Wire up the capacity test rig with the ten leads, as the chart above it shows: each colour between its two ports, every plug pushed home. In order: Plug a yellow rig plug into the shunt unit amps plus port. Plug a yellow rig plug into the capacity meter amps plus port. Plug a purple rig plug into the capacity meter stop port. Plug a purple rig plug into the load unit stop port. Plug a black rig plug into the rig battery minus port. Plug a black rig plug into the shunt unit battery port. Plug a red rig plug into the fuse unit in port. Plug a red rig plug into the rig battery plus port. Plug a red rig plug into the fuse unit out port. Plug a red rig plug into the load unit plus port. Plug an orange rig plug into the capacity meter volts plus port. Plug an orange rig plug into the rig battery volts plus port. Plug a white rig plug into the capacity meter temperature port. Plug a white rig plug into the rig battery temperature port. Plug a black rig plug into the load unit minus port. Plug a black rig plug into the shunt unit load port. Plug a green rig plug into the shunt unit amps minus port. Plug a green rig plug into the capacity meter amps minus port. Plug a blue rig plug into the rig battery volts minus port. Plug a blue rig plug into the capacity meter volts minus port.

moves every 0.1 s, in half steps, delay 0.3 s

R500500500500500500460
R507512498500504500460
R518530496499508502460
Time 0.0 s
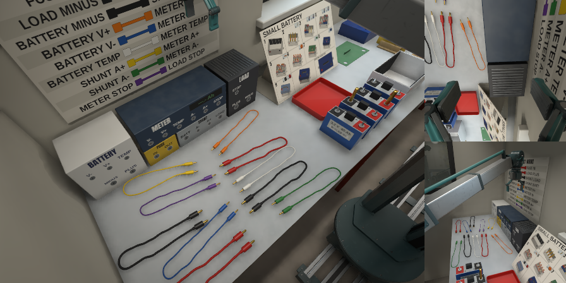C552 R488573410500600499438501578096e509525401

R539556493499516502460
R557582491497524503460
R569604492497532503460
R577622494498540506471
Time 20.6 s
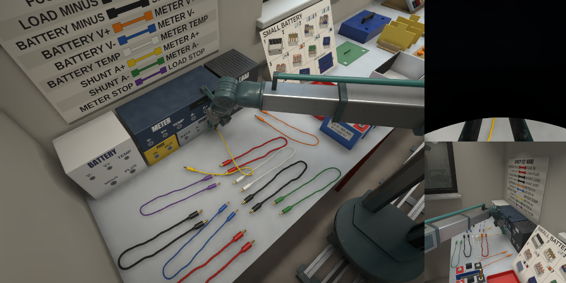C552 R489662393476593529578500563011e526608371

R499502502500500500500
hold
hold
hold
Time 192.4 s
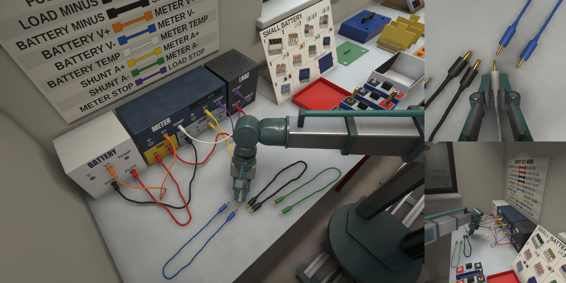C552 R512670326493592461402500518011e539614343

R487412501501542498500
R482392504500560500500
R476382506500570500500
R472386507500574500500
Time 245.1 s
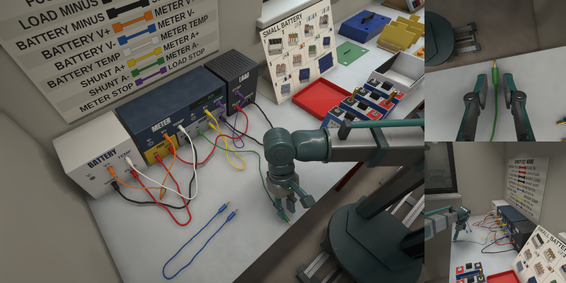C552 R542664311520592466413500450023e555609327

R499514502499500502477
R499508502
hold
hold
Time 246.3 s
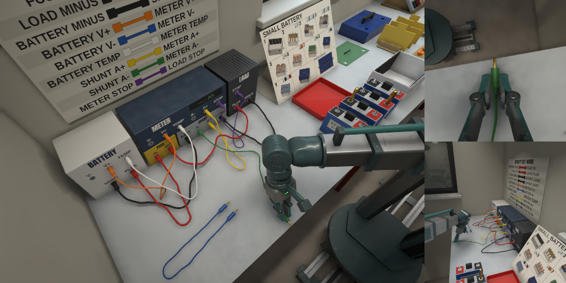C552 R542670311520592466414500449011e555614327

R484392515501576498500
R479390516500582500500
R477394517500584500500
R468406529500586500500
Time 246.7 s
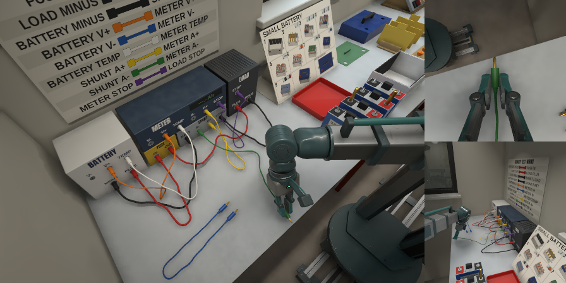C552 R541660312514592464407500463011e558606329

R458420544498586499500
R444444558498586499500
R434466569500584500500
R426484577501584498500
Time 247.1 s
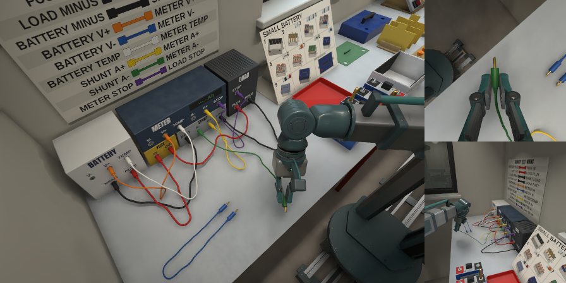C552 R538644314498592461400500506011e563592332

R422496584500584500500
R420500588500584500500
R420502588500584500500
R423502587502584501500
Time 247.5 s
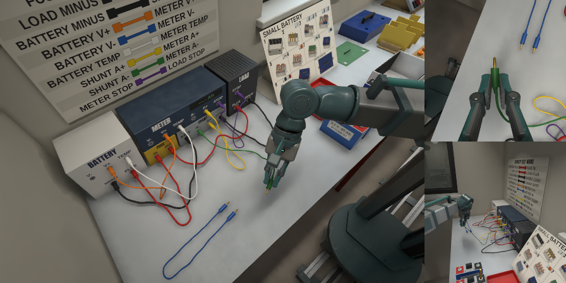C552 R529637323482592466412501548011e563586338

R425504587503586499500
R425504585503586499500
R425504585500586500500
R426502583500584500500
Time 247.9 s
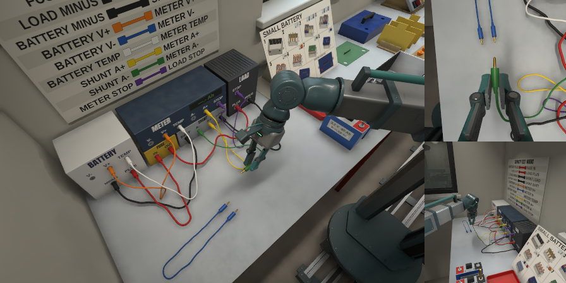C552 R517637336470592476442502581011e558586344

R428498584502584501500
R428492584503586499500
R428488584502586501500
R429476582500586500500
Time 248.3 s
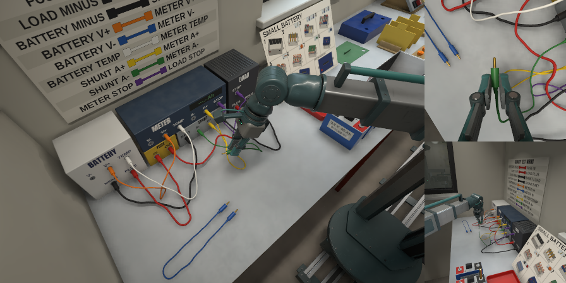C552 R506638349463593492483502598011e550587348

R427466582500586500500
R429462582500586500500
R431468581503584499500
R444502569503574499500
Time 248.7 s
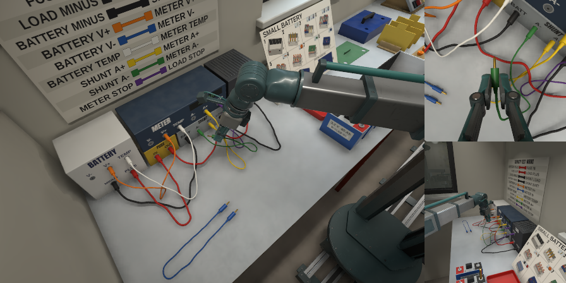C552 R495636362464593509527501596011e539585351

R459542553503560499500
R475570533500542500500
R486574520
R494556511
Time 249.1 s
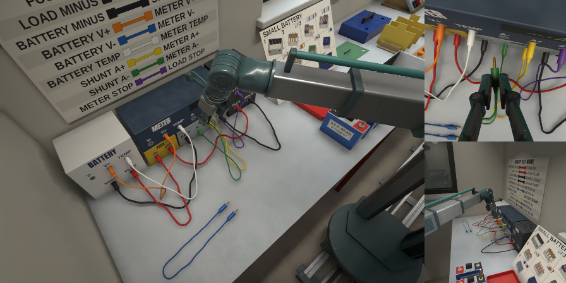C552 R484632374472593524565501576011e524581355

hold
hold
hold
hold
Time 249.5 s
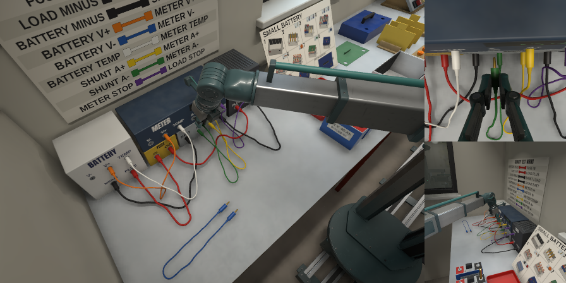C552 R480642378477593529578500563011e518590357

hold
R497500501
R494500504
R490500509
R488500510
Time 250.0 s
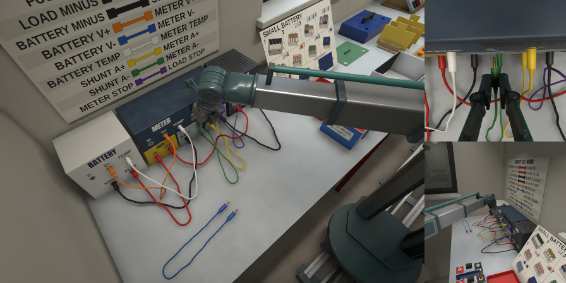C552 R480643379476593529578501562011e518591357

R489500513
R489500513
R489500513
R488502515
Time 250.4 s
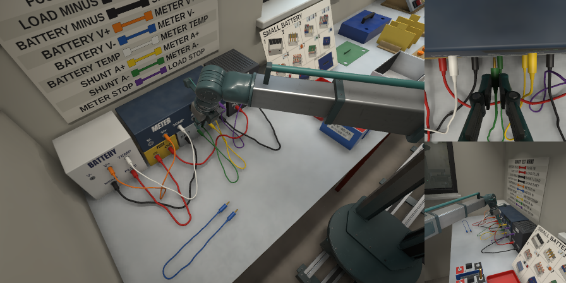C552 R479643380476593528578501562011e517591358

R486504516
R486506516
R488504515
R487504517
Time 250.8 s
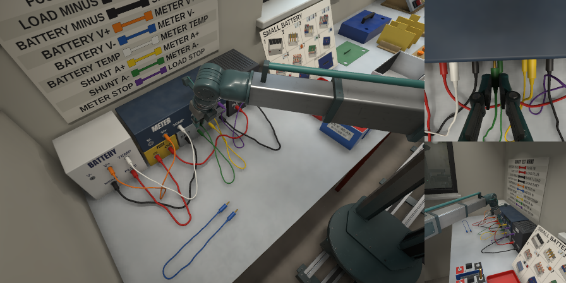C552 R478643381477593528578501562011e515591360

R487504519
R486504520
R486504520
R485504522
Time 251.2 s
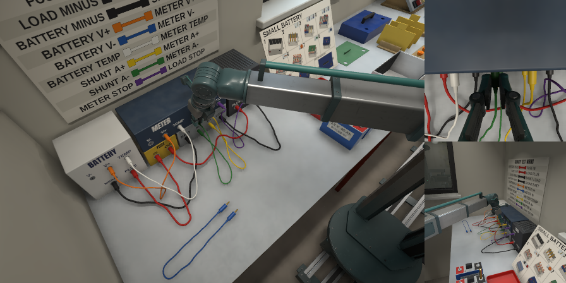C552 R477643383477593528578501563011e514591362

R499502502500500500500
R499502502502500501500
hold
R500502504
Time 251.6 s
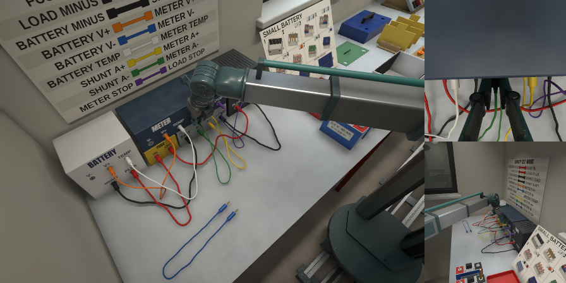C552 R476643383478594527578501563011e513591363

hold
hold
R500500500500500500500
hold
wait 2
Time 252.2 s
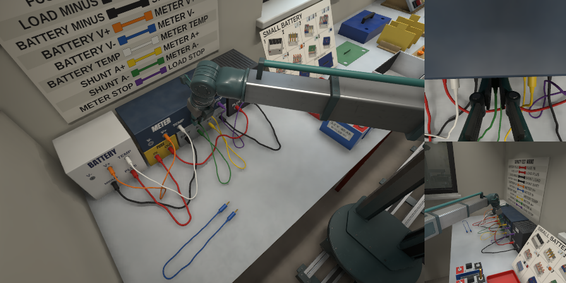C552 R476643383477593527578501563011e513591363

hold
R499500502500500500514
R500500500500500500512
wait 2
R500500500
hold
R503490497504500501500
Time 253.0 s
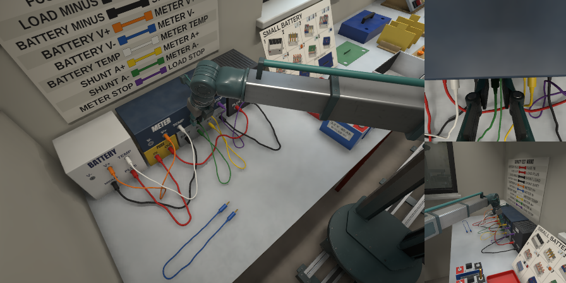C552 R476643384477594527578501563024e513591363

R509468488
R522446470504502501500
R538430450
R551426432
R564428419
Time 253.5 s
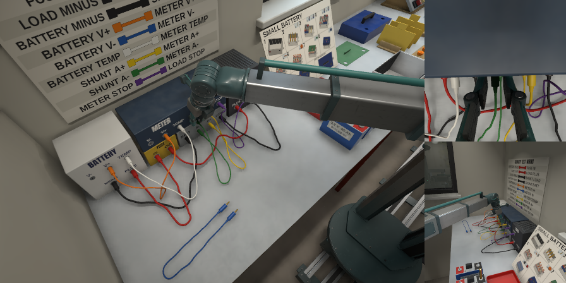C552 R477642383477593528578501563023e514590362

R565434417
R563442423
R548456441
R531474462
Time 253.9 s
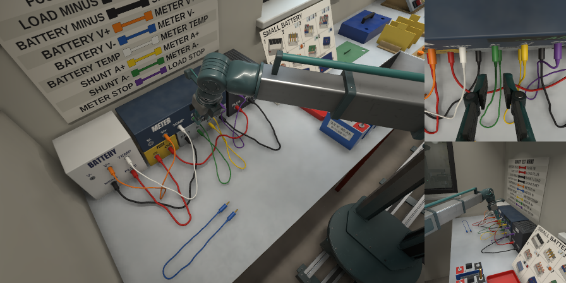C552 R483631374477593529578500562023e520581353

hold
R505494493500500500500
R501498498
hold
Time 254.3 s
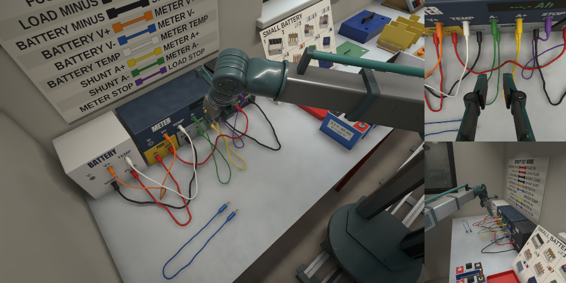C552 R491624364476593529578500562023e529574344

hold
B504500500
B515500500
B525500500
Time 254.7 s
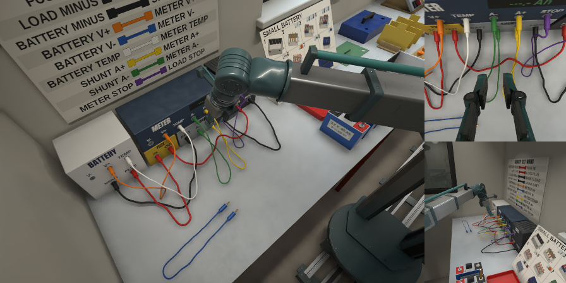C552 R492623363476593529578500562023e529574343

B527500500
B516500500
hold
hold
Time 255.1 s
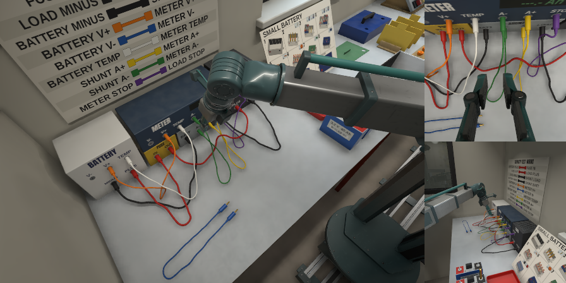C552 R486623359476593529578500562023e525574340

hold
hold
hold
hold
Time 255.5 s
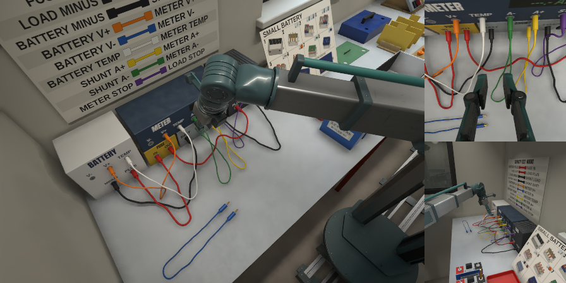C552 R485623358476593529578500562023e522574338

R502510488500514500500
R503520474500528500500
R510536457500546500500
R514546445500558500500
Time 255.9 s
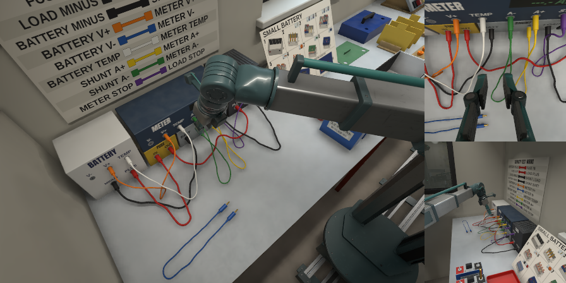C552 R485623358476593529578500562023e522574338

R516558435500568500500
R516566427500572500500
R517570419500576500500
R520572413500578500500
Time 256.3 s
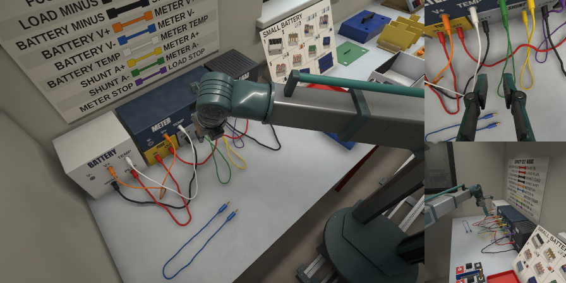C552 R486628352484593534591500543023e520577332

R518572413503578499500
R516574412501578498500
R516576412500578500500
R517576415500578500500
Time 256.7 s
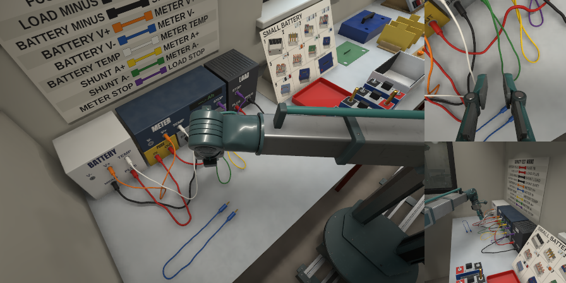C552 R488639340498593537600501504023e515586320

R518574417500576500500
R520572424500574500500
R517564432500566500500
R513552443500558500500
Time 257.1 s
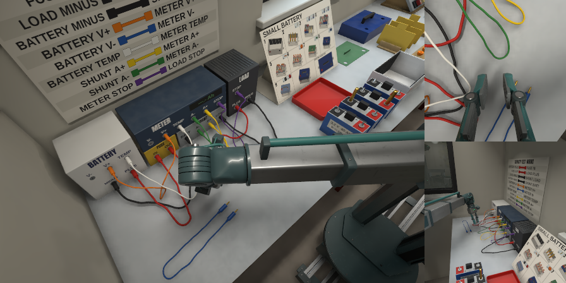C552 R490650327513593536593500464023e509596309

R508536460500540500500
hold
R502508490
hold
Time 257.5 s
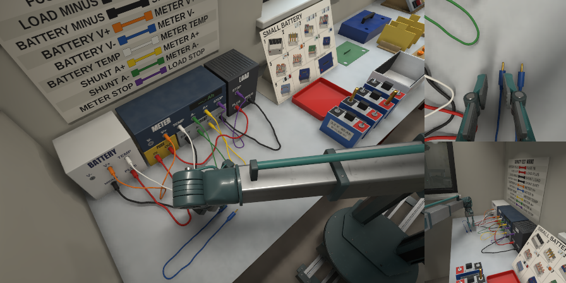C552 R492660317524592529576501435023e505605303

hold
hold
R501516496498500499500
R504532495498502499500
R504542495
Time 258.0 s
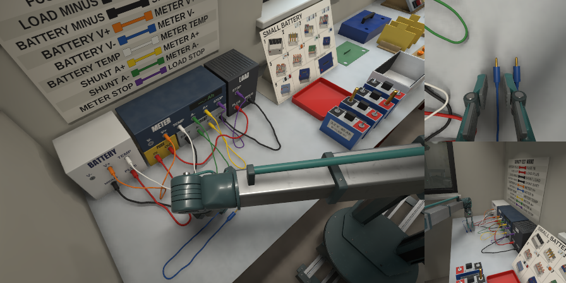C552 R493661315526592528571501430023e504607301

R505542498
R502532501
R502524501
R499516502
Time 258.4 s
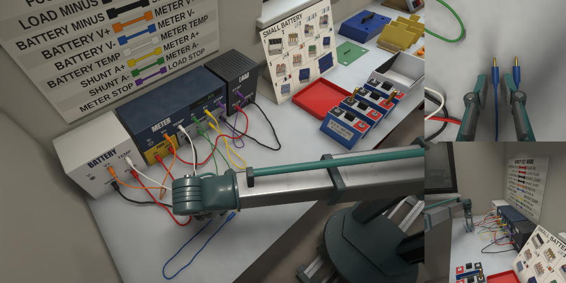C552 R493665315527593527571500429023e504610301

R500510500
hold
R500504500500500500490
R500504500500500500490
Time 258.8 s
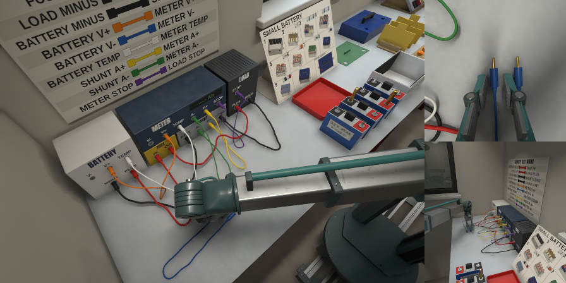C552 R493669315527593527571500429023e504614301

R500504500500500500490
R500504500500500500491
R500502500500500500494
R500502500500500500494
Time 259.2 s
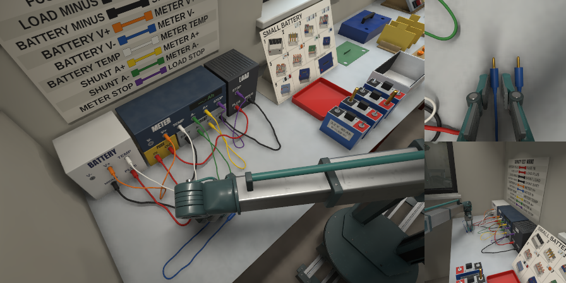C552 R493670315527593527571500429013e504614301

R500502500500500500494
hold
R500500500
R500488500
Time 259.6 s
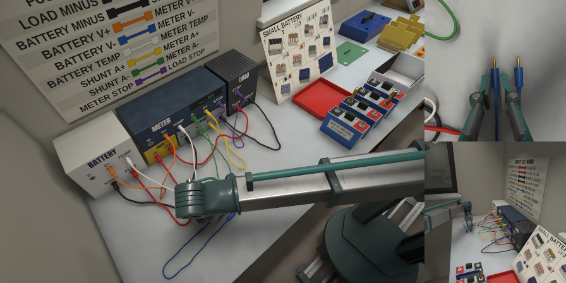C552 R493670315527593527570500429011e504614301

R499470502500498500500
R497438503500490500500
R492410505500478500500
R483388506500466500500
R476378506501458498500
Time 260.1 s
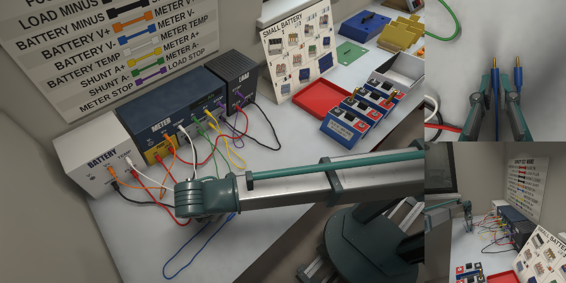C552 R493667315527593527571500429011e504613301

R468376505501452498500
R462380505500448500500
R447390506500446500500
R430404506500444500500
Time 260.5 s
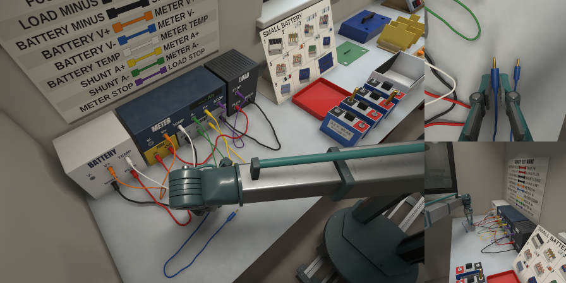C552 R491651316522593531582500442011e504600301

R412424506502446501500
R400442505502446501500
R388460507502446501500
R377474510500446500500
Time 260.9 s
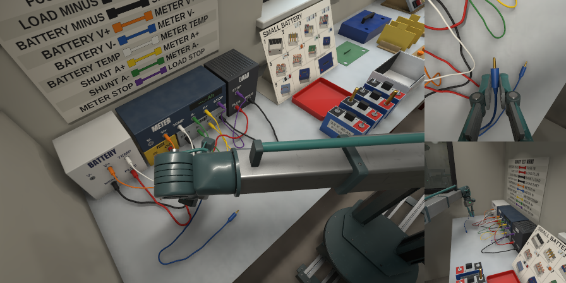C552 R483635316512593535595500468011e502585299

R365484512500446500500
R358490513500446500500
R355494512499446502500
R352496507499446502500
